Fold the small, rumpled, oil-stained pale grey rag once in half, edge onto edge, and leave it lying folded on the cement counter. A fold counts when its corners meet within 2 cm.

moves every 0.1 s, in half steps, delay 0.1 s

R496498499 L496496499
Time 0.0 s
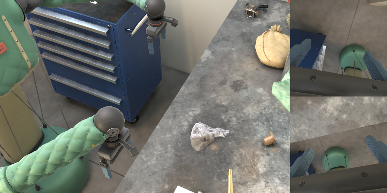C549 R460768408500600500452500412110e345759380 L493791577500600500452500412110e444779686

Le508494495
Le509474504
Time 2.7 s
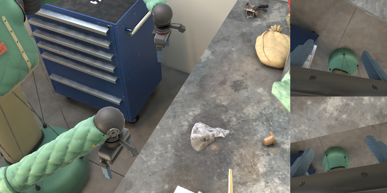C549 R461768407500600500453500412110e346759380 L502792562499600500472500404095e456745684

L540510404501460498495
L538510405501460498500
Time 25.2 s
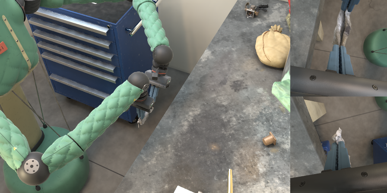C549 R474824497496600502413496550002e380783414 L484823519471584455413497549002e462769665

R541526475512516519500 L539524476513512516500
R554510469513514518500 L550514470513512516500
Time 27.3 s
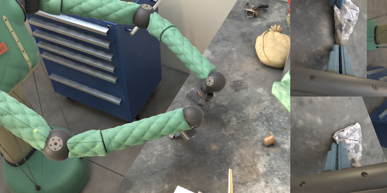C549 R510830478474592530441460570002e399778436 L520829500442579478429465561002e475771613

R496496500500502500500
hold
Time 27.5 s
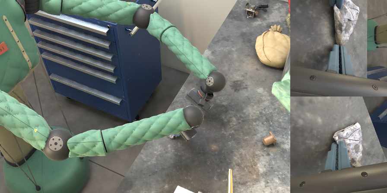C549 R510830478474592530441460570002e399778437 L520829500442579478429465561002e475771613

R496496499500500500514 L498494499500500500510
R496494499500500500510
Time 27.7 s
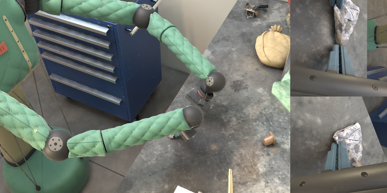C549 R510830478474592531442460571002e399778436 L520829500442579478429465561002e475771613

R499490497500500500514 L501492503500500500507
R500486496 L503488503
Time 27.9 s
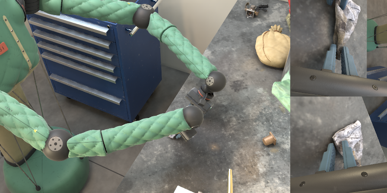C549 R510830478474592530442460571015e399778436 L520829500442579478429465561015e475771613

R503474493500500500504 L511476506501500498505
R508456484 L522460508
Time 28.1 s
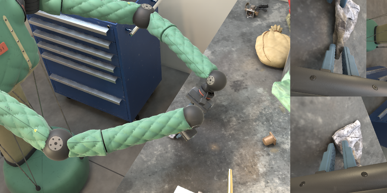C549 R510829477474592530442460571021e399778436 L521828500442579478429465561021e475770613

R504440478496500494515e519460501 L528444517498498495515
R492432476487500489500 L522436527492492486500
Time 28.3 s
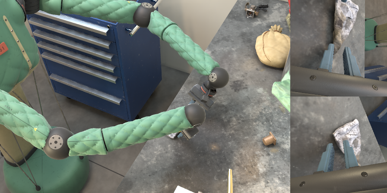C549 R512824476474592530442460571031e400776436 L524824502443579478429466561031e476769613

R475428476479500481535 L508444535489486479534e500482562
R458426476475500480500 L495458537488484476500e493490576
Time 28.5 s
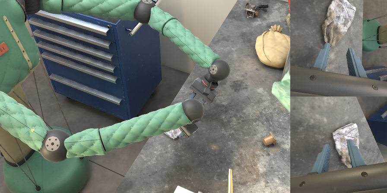C549 R511817473479595525440467573046e399772432 L527817505449582473425472560046e476766617

R458442476480500484500 L488476527490488481500e493498553
R476470485
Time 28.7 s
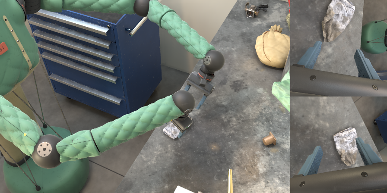C549 R506810471486598516438479575071e394770424 L526814509457584467420481556069e476764628

hold
L501502496500500500500
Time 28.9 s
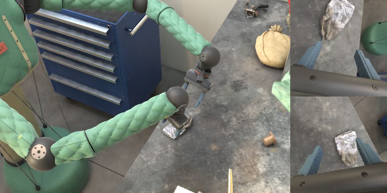C549 R504808469488598514437482576070e392768420 L525813510460585466418484555069e475763632

hold
hold
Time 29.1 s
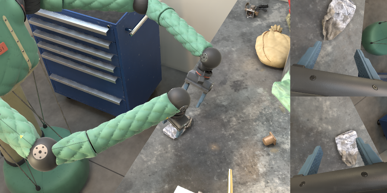C549 R505809469488598514437481576070e392768420 L526814509460585466418484555069e475764632

hold
L494492500
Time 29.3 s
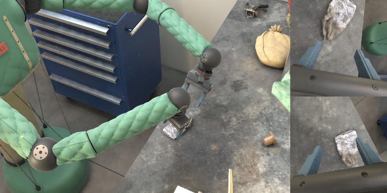C549 R505808469488598514437481576070e392768420 L526814509460585466418484555069e475764632

R494496500 L494492500
R496496500
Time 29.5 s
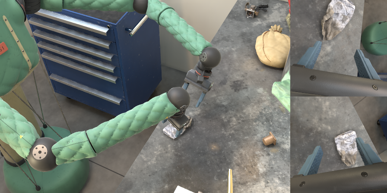C549 R505808469488598514437481576070e392768420 L525813509460585466418484555069e475764633

hold
hold
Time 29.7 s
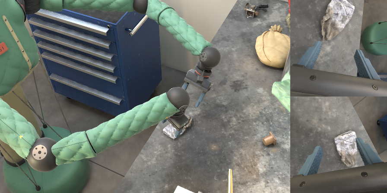C549 R504808469488598514437481576070e392768420 L525813509460585466418484555069e475763633

hold
L497510490503494486494
L496526482507488471487
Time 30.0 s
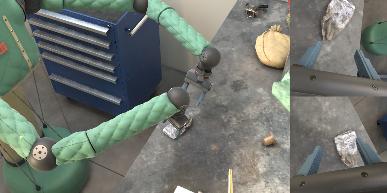C549 R504808470488598514437481576070e392768420 L525813509460585466418484555069e475763633

L496532477510486463500
L497532475510488461494
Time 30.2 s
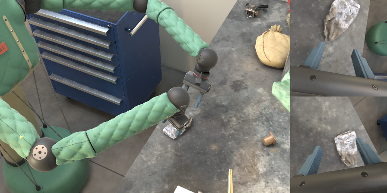C549 R504808470488598514437481576070e392768420 L525816508469589466415490552056e475763634

L497532475508490460500
L496530477507492464500
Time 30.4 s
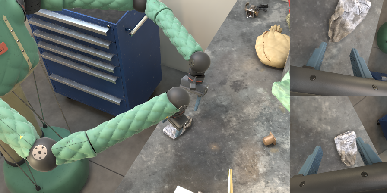C549 R504808470488598514437481576070e392768420 L525820505483594469412500548050e475763634

L497518486505494476500
hold
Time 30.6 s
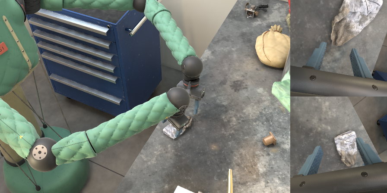C549 R504808470488598514437481576070e392768420 L525824503497596471411511545050e475763634

hold
hold
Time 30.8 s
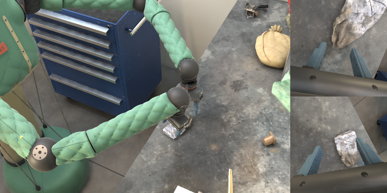C549 R504808470488598514437481576070e392768420 L525825502501596472411514544050e475763634

hold
hold
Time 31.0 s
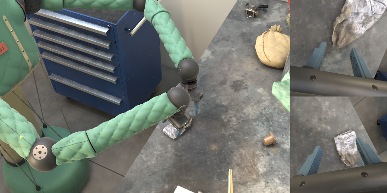C549 R504808470488598514437481576070e392768420 L525825502501596472411514544050e475763634

L499498497
L499500497
hold
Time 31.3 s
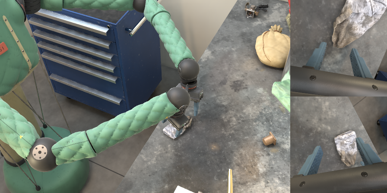C549 R504808470488598514437481576070e392768420 L525825502501596472411514544050e475763634

hold
L498496499
hold
L496502499501500503500
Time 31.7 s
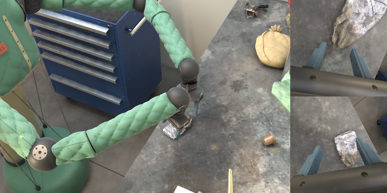C549 R504808470488598514437481576070e392768420 L525825502501596472411514544050e475763634

L496514494507504511500
L494524493509506516494e508510445
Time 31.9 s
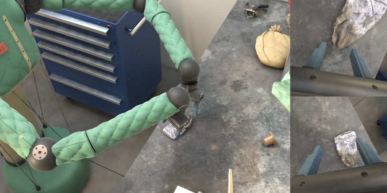C549 R504808470488598514437481576070e392768420 L525826502499596472411512544050e475763633

L493526495509504516500
R496496499 L496518500507502511485
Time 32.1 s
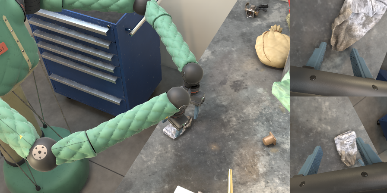C549 R504808470488598514437481576070e392768420 L525829501492597476412505547046e475764629

L497506501504502506500
R496496500 L500496500502500501492
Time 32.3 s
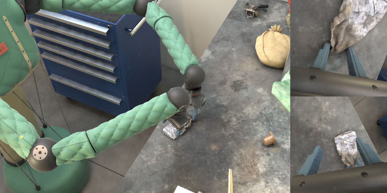C549 R504808469487598514437481576070e392768420 L525831501489597478412501548035e476764627

L501490498
L501490498501500503493
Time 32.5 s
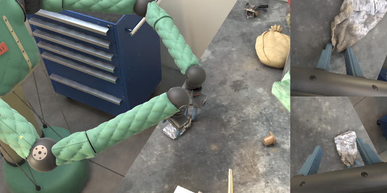C549 R504808470488598514437481576070e392768420 L525831501489597478412500547027e476764627

L501490496504502506500
L500492496505504508500
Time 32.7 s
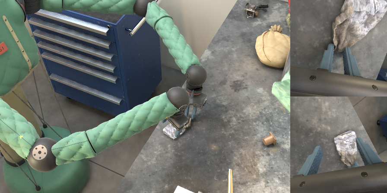C549 R504808470488598514437481576070e392769420 L526830501487597479412499548020e476764626

L501492498505504508500
R496496499 L500494500504502508500
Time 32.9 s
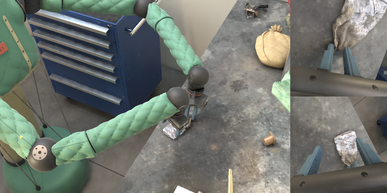C549 R504808470488598514437481576070e392769420 L526830501484597481413495549020e476764624

hold
hold
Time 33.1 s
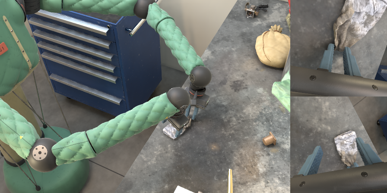C549 R504808469488598514437481576070e392769420 L526829501481597482413492549020e477763622

R497496501
hold
L498494499501500496513
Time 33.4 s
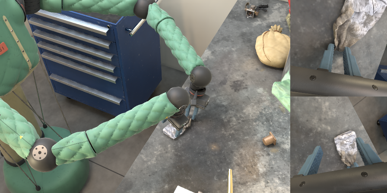C549 R504808470488598514437481576070e392769420 L526829501481597482413492549020e477763622

L497490501501498485500
L495488502502496477527
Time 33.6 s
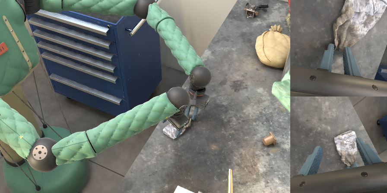C549 R504808470488598514437481576070e392769420 L526829501483597483413493549029e477763622

L492490505505496476500
L493494506505496481500
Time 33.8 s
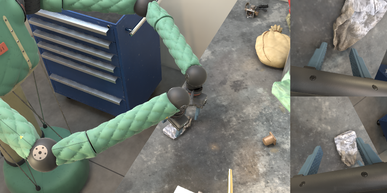C549 R504808470488598514437481576070e392769420 L526828501492598483412501548047e477762624

L495502507503498482500
L496510505502498484500
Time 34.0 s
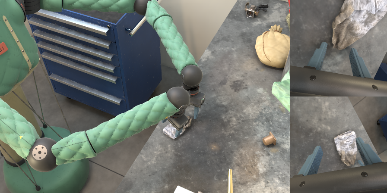C549 R504808470488598514437481576070e392769420 L525828502499599485412506547047e477761626

L497512501500498489500
L499508497498498493493
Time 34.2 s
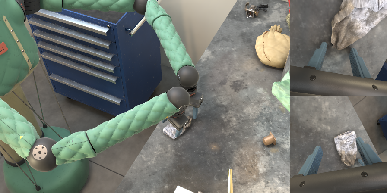C549 R504808470488598514437481576070e392769420 L525830502504599485412511546047e476761627

L498502499498500495500
R496496499 L499498497498500495484
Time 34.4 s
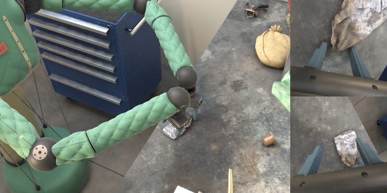C549 R504808470488598514437481576070e392769420 L526831502506599485412513546047e476762628

L501496498496500494500
L501496498496500492493
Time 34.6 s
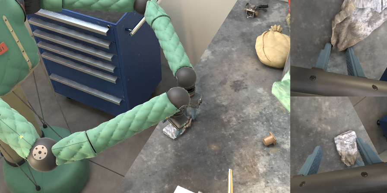C549 R504808469488598514437481576070e392769420 L526831502508598483412515546031e476762628

L500498500498498493500e502500490
L499498497498498495500
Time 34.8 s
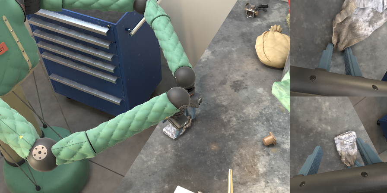C549 R504808469488598514437481576070e392769420 L526831502511598482413518546024e476762629

hold
hold
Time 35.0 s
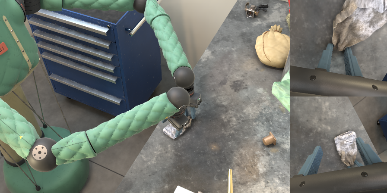C549 R504808469488598514437481576070e392769420 L526831502512598482413519545025e476761630

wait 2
L495496496501502503496
L494494493504502508490
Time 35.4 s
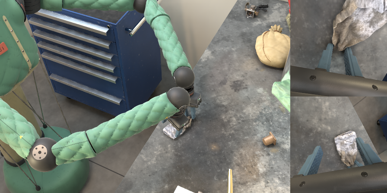C549 R504808469488598514437481576070e392769420 L526831502512598482413519545025e476761630

L496494494507502511500
L498492495508502514495
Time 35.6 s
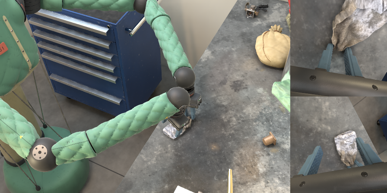C549 R504808469488598514437481576070e392769420 L526831501509598483413516546016e476761628

L497492497508502514500
L497492497505500510497
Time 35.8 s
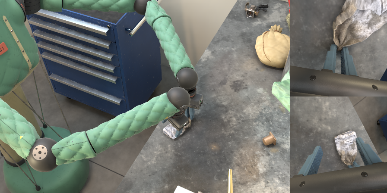C549 R504808469488598514437481576070e392769420 L526831501504599485412511547011e477761626

L498498499504500506500
L500500500503500503495
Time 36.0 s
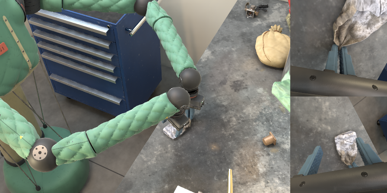C549 R504808469488598514437481576070e392769420 L526830500500599487412506547007e477761624

L498502499
L497502501
